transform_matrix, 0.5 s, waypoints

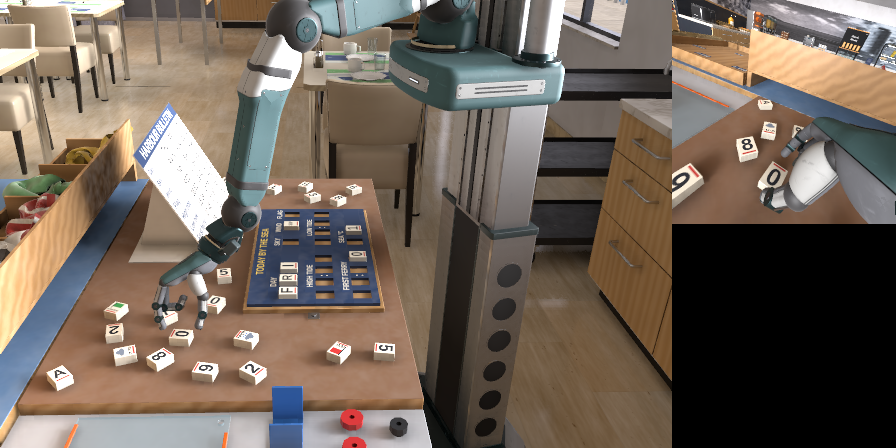R 634 197 841, 10 41 -91, 97 -23 0, 33, tips 15 13 124, 15 80 125, 7 43 74. Base. Camera 635 1239 1540, -25 -86 -44, -96 27 2
matrix: 0.212 0.972 0.100 0.634 0.880 -0.234 0.412 0.197 0.424 0.001 -0.906 0.841; gripper: 0.033; thumb: 0.015 0.013 0.124; index: 0.015 0.080 0.125; middle: 0.007 0.043 0.074
base: 0.000 0.000 0.000

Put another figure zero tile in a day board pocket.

matrix: 0.212 0.972 0.099 0.634 0.881 -0.234 0.411 0.196 0.423 0.000 -0.906 0.820
